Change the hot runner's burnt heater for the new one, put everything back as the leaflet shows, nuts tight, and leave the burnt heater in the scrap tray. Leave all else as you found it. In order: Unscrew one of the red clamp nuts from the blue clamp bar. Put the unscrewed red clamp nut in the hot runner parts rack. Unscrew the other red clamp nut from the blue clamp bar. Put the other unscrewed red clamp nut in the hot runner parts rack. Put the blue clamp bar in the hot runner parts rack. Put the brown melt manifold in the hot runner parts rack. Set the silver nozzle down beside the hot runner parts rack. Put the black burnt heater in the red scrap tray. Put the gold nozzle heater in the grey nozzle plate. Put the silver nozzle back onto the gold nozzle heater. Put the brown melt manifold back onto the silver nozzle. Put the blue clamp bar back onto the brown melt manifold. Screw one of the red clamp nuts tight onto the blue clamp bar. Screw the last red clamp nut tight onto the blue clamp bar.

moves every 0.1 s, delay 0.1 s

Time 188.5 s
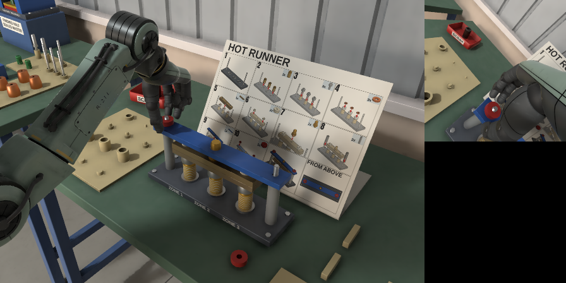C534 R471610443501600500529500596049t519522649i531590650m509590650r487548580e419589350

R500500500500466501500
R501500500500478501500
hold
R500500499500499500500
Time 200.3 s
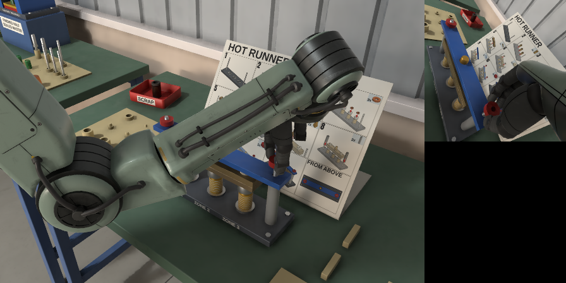C534 R527605397500600500499500600025t520534649i530578650m508577650r487551567e455580350

R500499500
hold
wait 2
R500502500
R500504499
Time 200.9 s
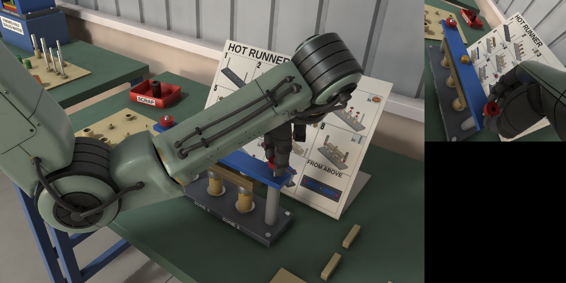C534 R527606397500600500499500600025t520534649i530578650m508577650r487551567e455581350

R500506499
R500507500500502500500
R500505501500516500500
R500501500500531500500
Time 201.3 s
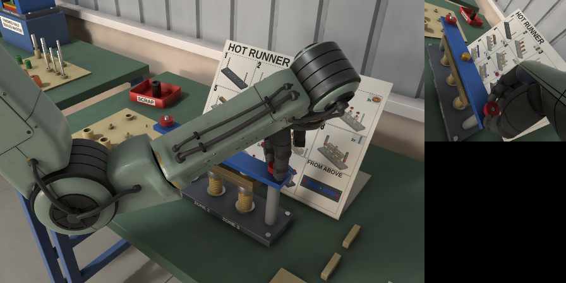C534 R527608397500600500504500600025t520534649i530578650m508577650r487551567e454581350

R499500500500537499500
R499500500500538499500
R499500500500538499500
R499500500500536500500
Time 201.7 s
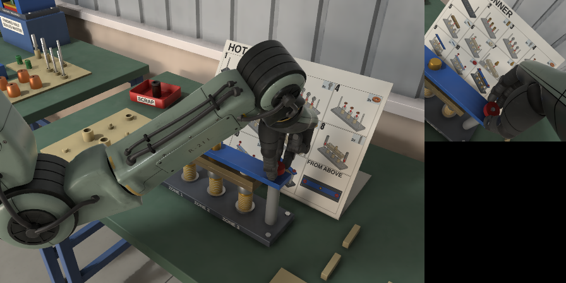C534 R527608397500600500557500582025t519534649i530577650m508577650r487551567e440586349

R499499500500535500500
R499500500499535499500t501510498i500495499m499495498r499501500
R499500500499535499500
R499500500500535500500
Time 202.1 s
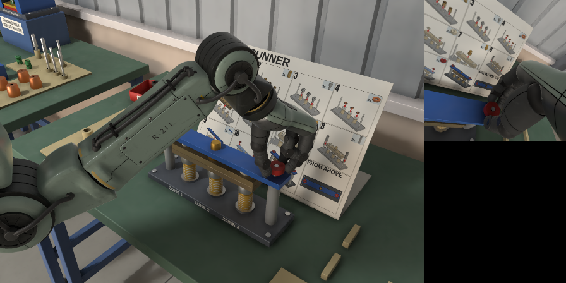C534 R527608397500600500591500541024t519534649i531577650m508577650r486551567e431588349

R500500501500535500500
R500500501499536500500
R500500501499536500500
R500500501499537500500
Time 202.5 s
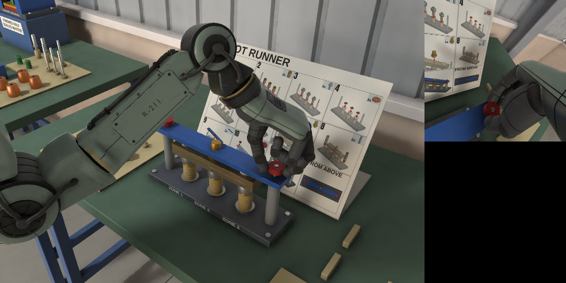C534 R527608397500600501599500487024t518534649i531577650m507577650r486552567e430588353

R500500501499533500500
R501500501499519500500
hold
R500499500t504509498
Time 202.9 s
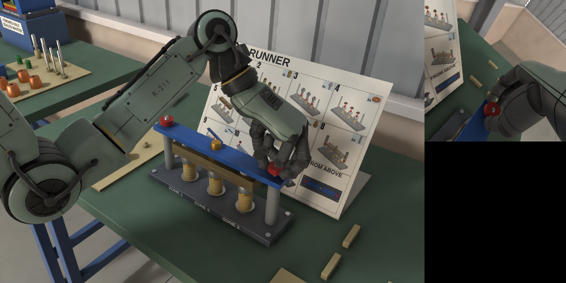C534 R527608397501600500587499451024t517534649i531577650m507577650r486552567e436586359

hold
R500500500500500501500t502506499i499497499m500497499
Rt500502500i500499500m500499500
R505500502500499500500t499500500i500501500m500501500
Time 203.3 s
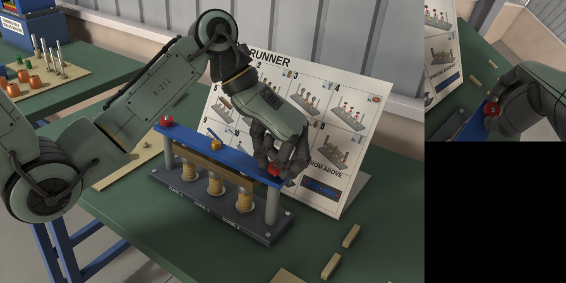C534 R527608397500600500587500451025t518534649i531577650m507577650r486552567e436586360

R518501504500495500500t499500500
R528502504500491500500t501501500m500501500
R531502499500490500500t501504499i500502500m500502500
R526501491500490500500t500508498i500504500m500504500
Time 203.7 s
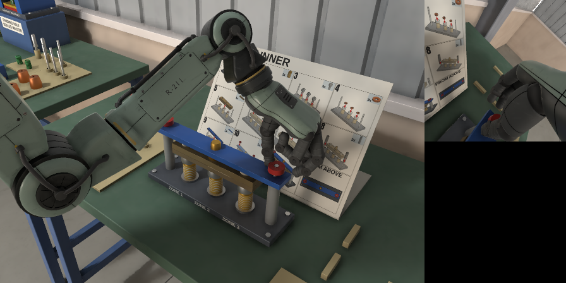C534 R534609399500600500591500460037t519522651i531578650m507578650r486552567e440584361

R516500482500489500500t497505498i500508500m500507500r500498504
R503500478500489499500t497497498i500509500m500509500r500499506
R489500484500490499500t498494499r501499506
R481500493500490499500t500495500m501503500r501499507
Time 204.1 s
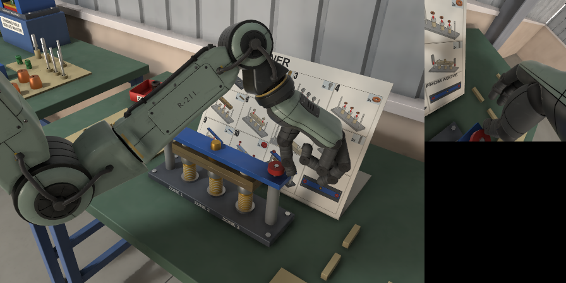C534 R540609392500600500597500474039t519529648i531587650m507587650r486550572e441585358

R478501503500489500500t501493501
R480502512500489500500t503491502r500499504
R487502520500490500500t505491502r500499502
R497501525500490500500t506495501
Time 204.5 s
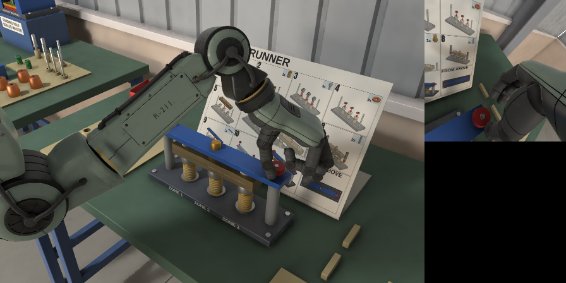C534 R531609394501600500600499490047t514522648i531589650m508588650r487549579e433587353

R508500523500490500500t507500501r500500501
R516500517500490501500t505503500
R522500505501490500500t502505500
R521500495501490500500t500506499
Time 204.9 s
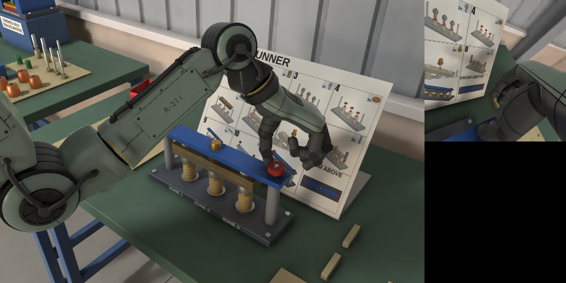C534 R535609403500600499600500506051t523518649i531589650m508588650r487548580e437586356

R513500485500490500500t497506499
R504500479500490499500t492505499
R490501480500489500500t489500500
R479502487500489500500t490494501
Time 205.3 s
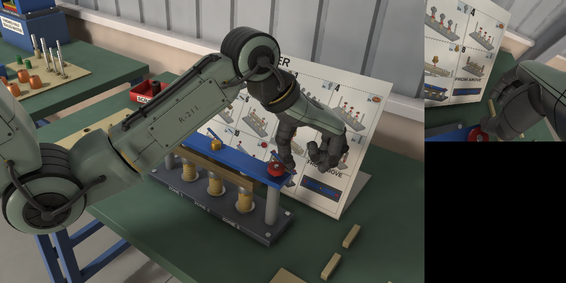C534 R540609397501600500598499521037t524532647i531589650m508588650r487549580e440586354

R475502499500489500500t494489502
R478502510500490500500t499488502
R486502520500490501500t503491501
R495502524500489501500t506496501
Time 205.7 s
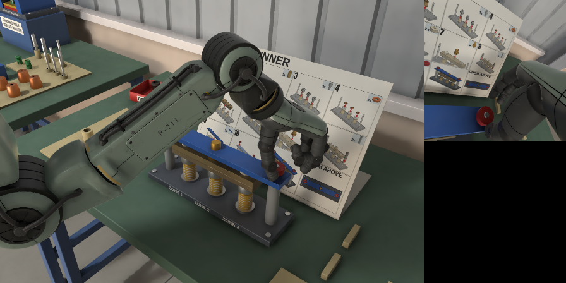C534 R531609397501600500593499537049t512521649i531589650m508588650r487549580e433588350

R505502523500489500500t507501500
R513502517501490500500t507506500
R520501507501490500500t504510500
R521500496500490500500t499512499
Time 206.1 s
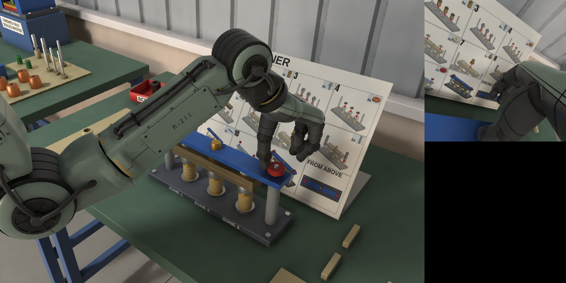C534 R533610406500600500586500551055t524514649i531589650m508588650r487549580e437586353

R515500485500490500500t494511499
R506501477500489500500t490505499
R492501477500489500500t489497500
R481501484500489500500t491491501
